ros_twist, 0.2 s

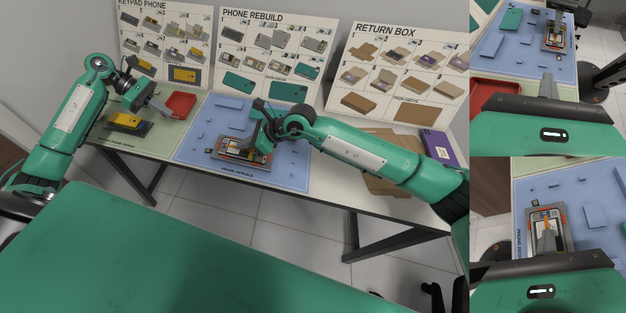R 502 145 37, -5 70 -71, 100 7 0, 0. L 502 394 98, 6 -82 -57, -100 -8 0, 0. Base. Camera 122 27 533, 54 20 -81, 34 -94 0

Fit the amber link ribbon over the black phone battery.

right_twist: {linear: {x: 0.002, y: -0.002, z: 0.017}, angular: {x: 0.00, y: 0.00, z: 0.00}}
right_gripper: {position: 0.000}
left_twist: {linear: {x: 0.000, y: 0.000, z: 0.000}, angular: {x: 0.00, y: 0.00, z: 0.00}}
left_gripper: {position: 0.000}
cmd_vel: {linear: {x: 0.000, y: 0.000}, angular: {z: 0.00}}
